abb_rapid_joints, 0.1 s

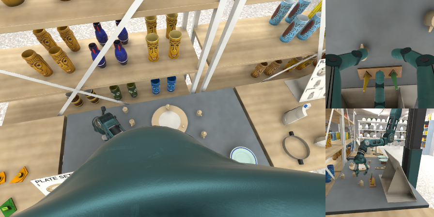R joints -33 10 77 19 -51 149, 417 250 85, 0 0 -100, -55 -83 0, 51, tips 0 -34 152, 29 17 152, -29 17 152. Torso joints 840. Base. Camera 92 -11 934, 44 -8 -89, -17 -99 0
MoveAbsJ [-32.9,10.1,76.9,19.0,-51.2,149.1], vmax, fine, tool0;
g_MoveTo 50.9;
Set_thumb [0.0,-33.8,152.5];
Set_index [28.9,16.7,152.2];
Set_middle [-29.4,17.0,152.3];
Set_torso [840.0];
Set_base [0.0,0.0,0.0];

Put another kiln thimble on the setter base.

MoveAbsJ [-37.7,12.4,74.1,19.4,-50.3,149.0], vmax, fine, tool0;
g_MoveTo 51.2;
Set_thumb [0.0,-33.2,152.3];
Set_index [28.6,16.1,152.0];
Set_middle [-29.4,16.6,151.7];
